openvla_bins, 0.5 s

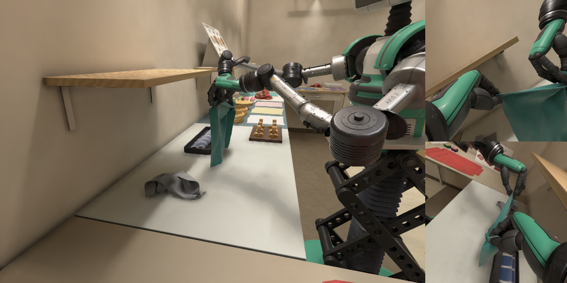R 77 -160 1011, 23 94 24, -36 31 -88, 0, tips 14 41 124, 23 52 126, 3 50 126, -13 47 122, -27 49 110. L 11 -147 859, -45 63 63, 75 65 -11, 0, tips 15 -38 125, 20 -49 125, 4 -48 125, -13 -47 122, -28 -48 109. Base. Camera 406, 0 -94 -33

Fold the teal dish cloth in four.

143 150 123 127 127 130 0 128 128 128 128 128 128 128 128 128 128 128 128 128 128 128 144 148 123 122 130 119 0 128 128 128 128 128 128 128 128 128 128 128 128 128 128 128 128 128 128
